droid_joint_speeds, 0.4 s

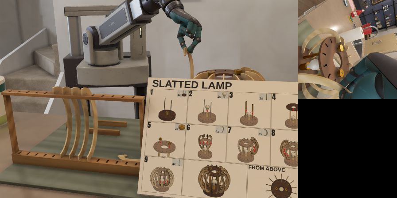R joints -34 112 55 -3 -63 -37, 594 345 1230, 46 -19 -87, 47 88 5, 0, tips 16 42 121, 24 56 121, 6 57 122, -8 29 63, -17 31 56. Torso joints 709. Base. Camera 1697 202 1412, -95 1 -30, 2 100 -3

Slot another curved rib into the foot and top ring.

[-0.31, -0.03, 0.048, -0.34, -0.02, 0.43, 1.00, 0.000, 0.000, 0.000, 0.000, 0.000, 0.000, 0.000, 0.000, 0.000, 0.000, 0.000, 0.000, 0.000, 0.000, 0.000, 0.000, 0.000, 0.000, 0.000]
